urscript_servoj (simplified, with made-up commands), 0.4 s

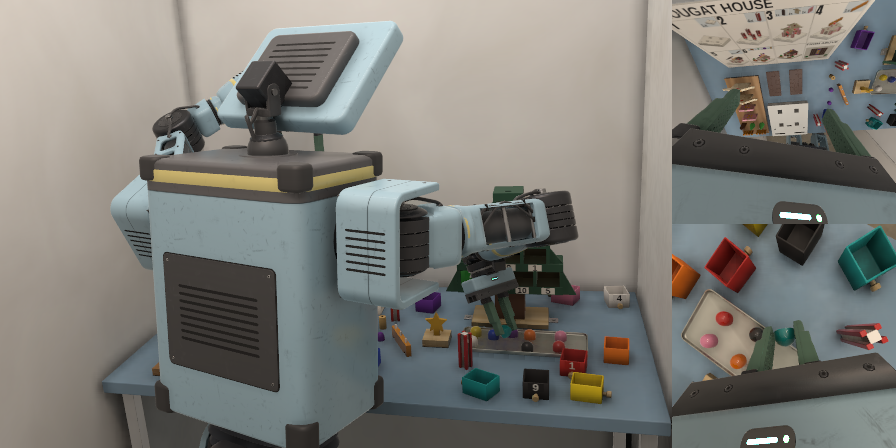R joints 91 28 -108 85 -96 98 -4, 437 -250 73, -22 -43 -87, -89 46 -1, 26. L joints 119 44 -88 81 -76 110 -139, 480 296 414, 0 0 -100, 0 -100 0, 110. Torso joints 520. Base. Camera -937 -794 765, 78 55 -28, 55 -83 -8
right: servoj([1.5825, 0.4966, -1.8873, 1.4766, -1.6791, 1.7026, -0.0732])
right: rq_move(194)
left: servoj([2.0852, 0.7642, -1.5384, 1.4221, -1.3218, 1.9113, -2.4344])
left: rq_move(0)
set_torso([0.520])
set_base([0.000, 0.000, 0.0000])

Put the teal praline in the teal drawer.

right: servoj([1.5691, 0.6535, -1.8210, 1.6293, -1.6239, 1.6293, 0.1727])
right: rq_move(200)
left: servoj([2.0835, 0.7641, -1.5394, 1.4212, -1.3226, 1.9104, -2.4357])
set_base([0.000, 0.000, -0.0001])
